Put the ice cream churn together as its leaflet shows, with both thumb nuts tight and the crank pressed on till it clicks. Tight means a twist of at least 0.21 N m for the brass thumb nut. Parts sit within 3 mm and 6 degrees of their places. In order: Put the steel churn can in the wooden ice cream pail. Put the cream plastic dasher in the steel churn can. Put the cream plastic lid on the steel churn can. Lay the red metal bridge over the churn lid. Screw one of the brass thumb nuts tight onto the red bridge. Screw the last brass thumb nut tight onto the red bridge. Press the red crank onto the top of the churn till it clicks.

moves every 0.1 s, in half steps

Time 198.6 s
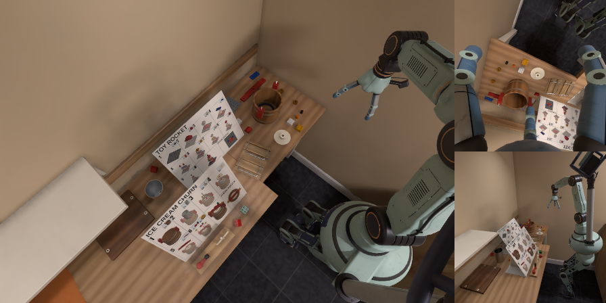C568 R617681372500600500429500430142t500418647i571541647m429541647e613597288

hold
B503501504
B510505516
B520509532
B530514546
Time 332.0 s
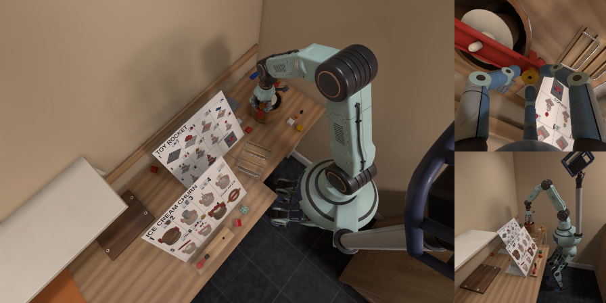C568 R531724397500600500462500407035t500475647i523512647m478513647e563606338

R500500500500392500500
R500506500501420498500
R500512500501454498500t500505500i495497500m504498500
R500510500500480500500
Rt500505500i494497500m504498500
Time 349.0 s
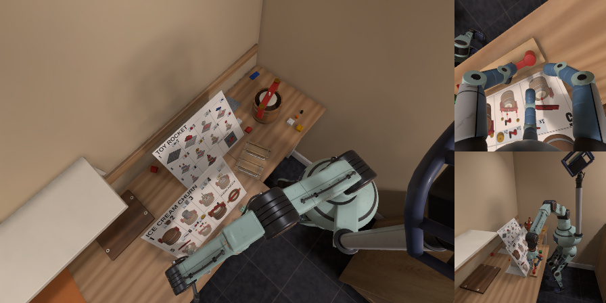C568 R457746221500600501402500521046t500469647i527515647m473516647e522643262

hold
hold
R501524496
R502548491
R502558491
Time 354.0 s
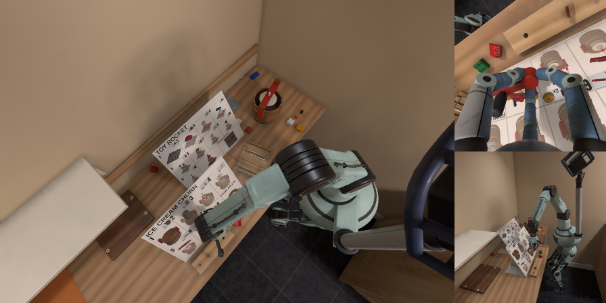C568 R479737259500600502402499518020t500482646i515509646m484509646e536616283

R555474605504496498500
R555472605
R554472607503498497500
R552472608503496497500
R554472609
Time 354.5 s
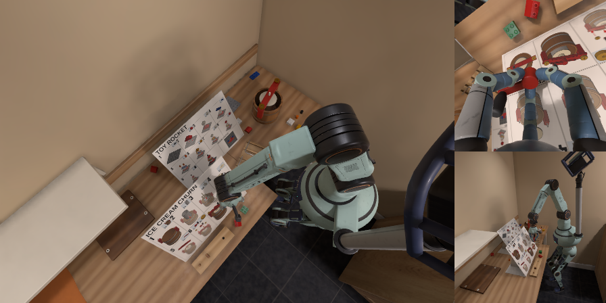C568 R494730288500600503401500514020t500482646i515509646m484509646e550604297

R554474609504498498500
R551476610504496498500
R548478613m517492491
R545480610501496498500
R546482613501496498500
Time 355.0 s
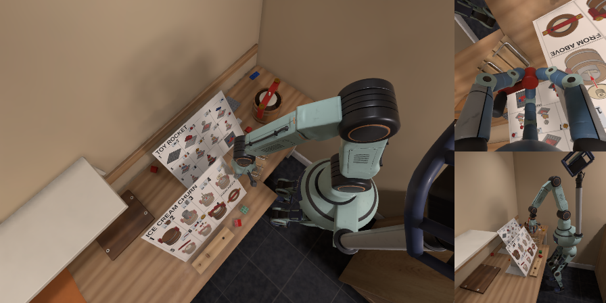C568 R507724318500600503401500511020t500482646i515509646m484510646e564597306

R546484616501496498500
R544486614503494497500
R541486615503494497500
R540486616501496498500
R540488616501496498500
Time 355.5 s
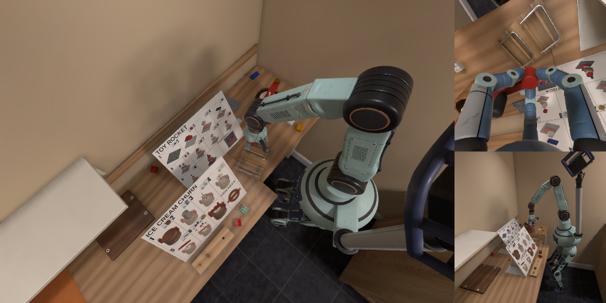C568 R519720349501600503400501507020t500482646i515509646m484510646e570596312

R540490616501494498500
R539490620501494498500
R537488619501496498500
R536486618501496498500
R537484619501494498500
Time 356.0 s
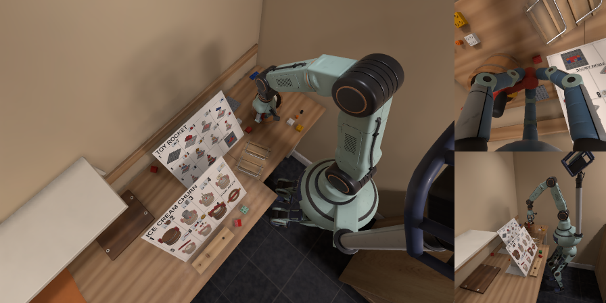C568 R530717380501600502400501502020t500482646i515509646m484510646e568599323

R537484619501494498500i484494492m517493491
R539484620501494498500
R539486615
R535492601501496498500
R529500583501496498500
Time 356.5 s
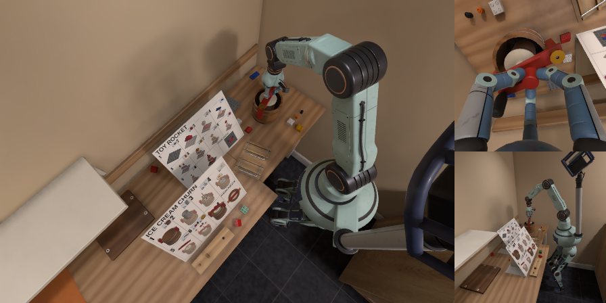C568 R540714409501600501400501497020t500483646i515510646m484510647e568604339

R518514555
R509524529
R504518511
hold
hold
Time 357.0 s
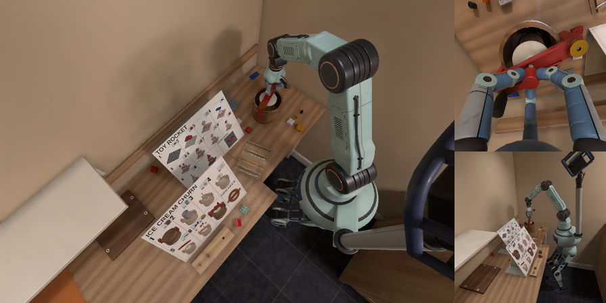C568 R542717415502600502400502497020t500483646i515510646m484510647e567608345

hold
R499510504500496503500
R499518504502494504500
R500520503
R500516500i484494492m518493491
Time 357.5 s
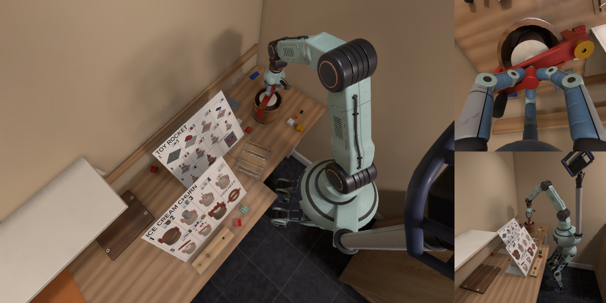C568 R542721416500600503400500494020t500483646i515510646m484510647e567609346

R500516500
R502514501
hold
R500502500
hold
R500500500499500502500
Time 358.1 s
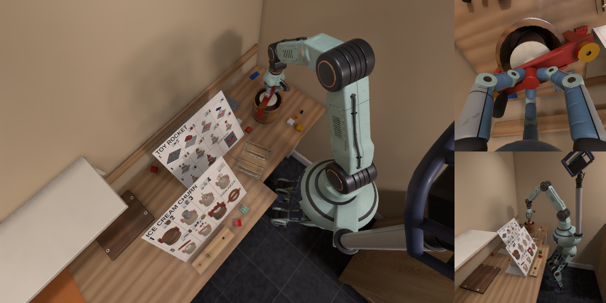C568 R542723416500600503400500494020t500483646i515510646m484511647e567610347

hold
hold
Rt499514493i481492490m523490487
Rt499519489i474488484m529486481
R500504500t499520488i473488483m530486480
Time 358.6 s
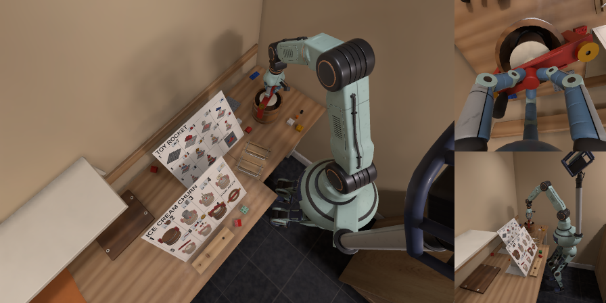C568 R542723416499600502400499494019t500484645i515510646m484511646e567610348

R500510500i473487483
R498512499m529486480
R498514499t499519490i474488484m528486482
hold
hold
R501506498
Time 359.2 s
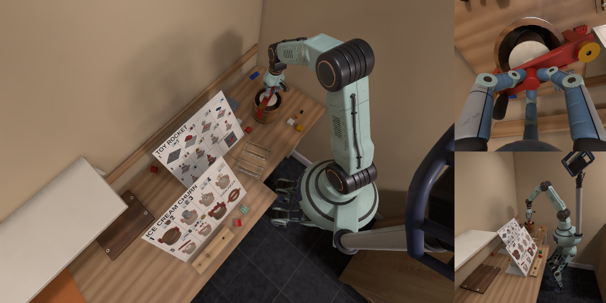C568 R542724416499600502400499494019t500485645i515511646m484511646e566610348

R501498498
R500492500
R500484500i473488483m528486481
R500480500
R502482501
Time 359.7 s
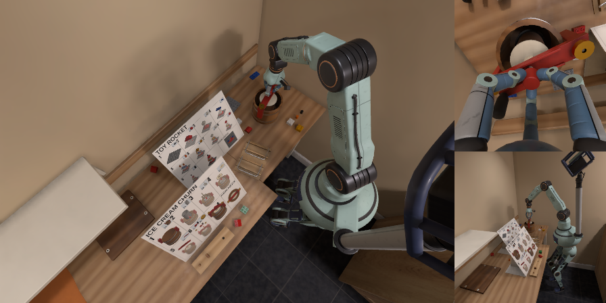C568 R542720416499600502400499494019t500485645i515511646m484512646e567609347

R502488501
hold
hold
R500506500
R503514500500502503500
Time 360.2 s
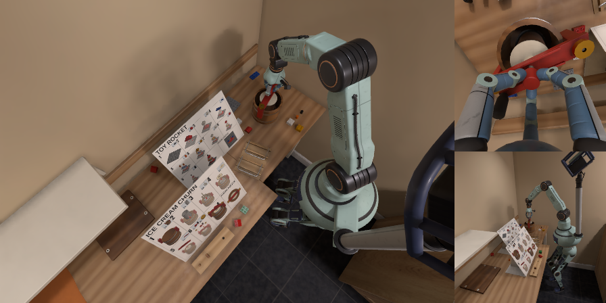C568 R542721416499600502400499494019t500485645i515511646m484512646e567609347

R503518500
R501516498499500502500
hold
R500502500
hold
Rt499518490i472488483m529486481
Rt500514493i478491488m523489487
Rt500505498i492497497m508496497
Rt500499500i501500500m499500500
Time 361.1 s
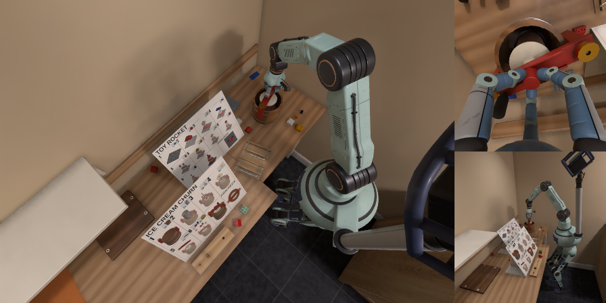C568 R542723416498600502400498495021t500484646i515511647m483512647e567610348

Rt500497500i503501500m498501500
Rt500495500i504502500m496502500
Rt500489500i509504499m492504499
Ri508503500m492503500
Rt500493501m495501500
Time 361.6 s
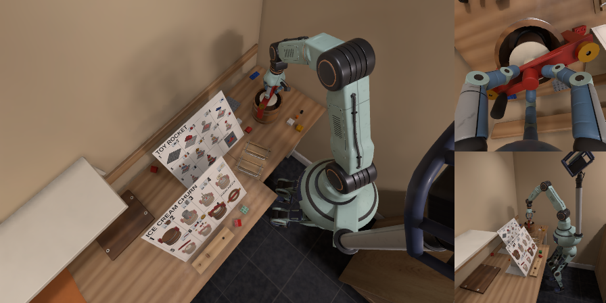C568 R542723416498600501400498495040t500473646i524515646m475515646e567610348

hold
Rm500499500
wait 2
R500480500i500499500
R501458498
R501438498
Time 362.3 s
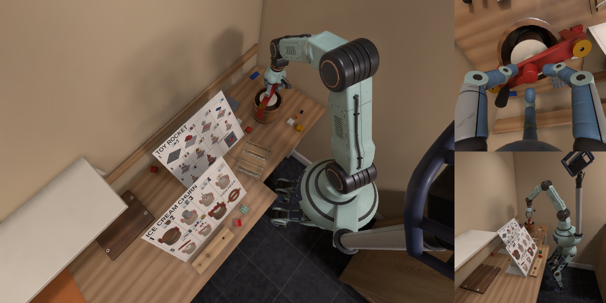C568 R543717416498600502400498495042t500471647i525514646m475515647e568608346

R501426498t500494500i505503500m495503500
R508422488t500486500i512507500m488507500
R515426473
R522434456
R524446447
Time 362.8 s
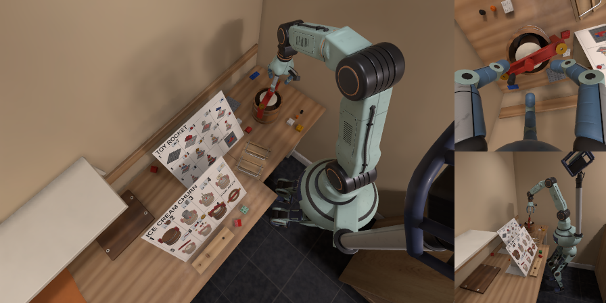C568 R546698409497600502400498495069t500457647i537521647m463521647e573601334

R521460454
R516472469
R509486484
hold
hold
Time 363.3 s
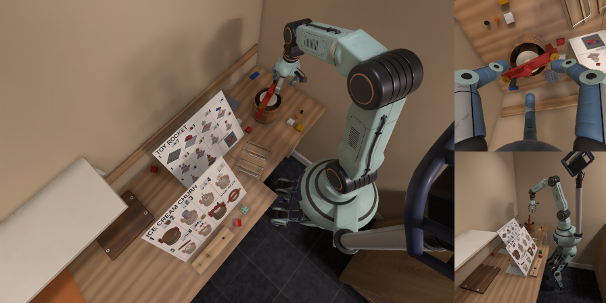C568 R549693403498600502400498495070t500457647i537521647m463521647e577597325

hold
hold
hold
hold
hold
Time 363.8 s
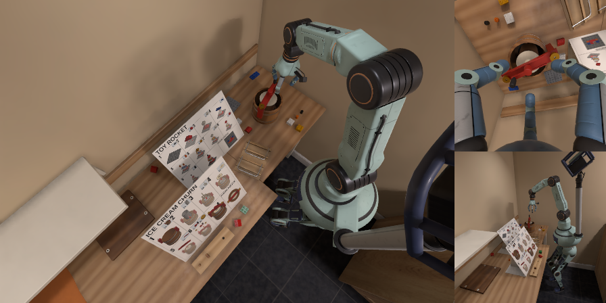C568 R549693403498600501400498495070t500457647i537521647m463521647e576597326

hold
hold
hold
hold
hold
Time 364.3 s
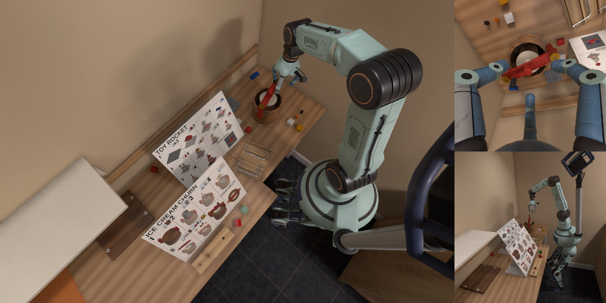C568 R549693403498600501400498495070t500457647i537521647m463521647e576597326

done
